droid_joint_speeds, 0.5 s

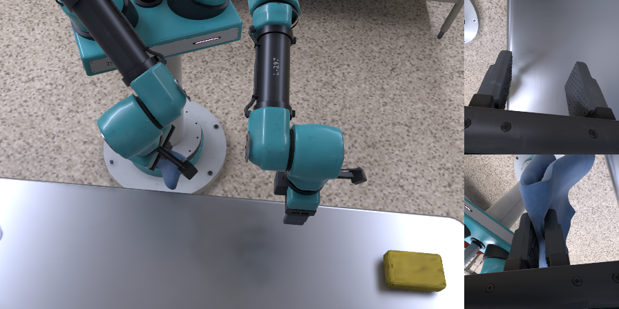R joints -12 38 92 2 66 -29, 597 -142 983, -27 31 -91, 61 -68 -41, 10. L joints -19 63 46 -19 78 -91, 805 61 993, 0 0 -100, 91 -42 0, 59. Camera 1102 -241 1795, -46 24 -85, 37 93 7

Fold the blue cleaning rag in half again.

[0.17, 0.15, -0.33, 0.14, 0.31, -0.19, 0.91, 0.00, 0.00, 0.00, 0.00, 0.00, 0.00, 0.38]
